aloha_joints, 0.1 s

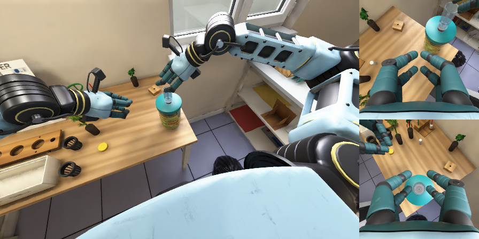R joints 95 67 -82 125 -83 57 -87, 463 -107 268, 37 57 -74, 84 -55 0, 28, tips 19 -21 131, 19 23 131, -19 23 131, -19 -23 131. L joints 95 57 -87 132 -101 55 -63, 439 48 234, 40 -54 -74, -80 -60 1, 4, tips 19 10 132, 19 -10 131, -19 -10 131, -19 10 131. Torso joints 732. Base. Camera 118 -26 559, 51 -20 -84, -37 -93 0
[1.661, 1.002, -1.523, 2.301, -1.756, 0.955, -1.101, 0.03, 0.019, 0.010, 0.132, 0.019, -0.010, 0.131, -0.019, -0.010, 0.131, -0.019, 0.010, 0.131, 1.660, 1.161, -1.425, 2.189, -1.453, 0.991, -1.510, 0.25, 0.019, -0.021, 0.131, 0.019, 0.023, 0.131, -0.019, 0.023, 0.131, -0.019, -0.023, 0.131, 0.732, 0.000, 0.000, 0.000]

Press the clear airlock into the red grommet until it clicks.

[1.661, 1.002, -1.523, 2.301, -1.756, 0.955, -1.102, 0.03, 0.019, 0.010, 0.131, 0.019, -0.011, 0.131, -0.019, -0.010, 0.131, -0.019, 0.010, 0.131, 1.656, 1.164, -1.427, 2.190, -1.454, 0.989, -1.514, 0.20, 0.019, -0.019, 0.131, 0.019, 0.020, 0.131, -0.019, 0.020, 0.131, -0.019, -0.020, 0.131, 0.732, 0.000, 0.000, 0.000]
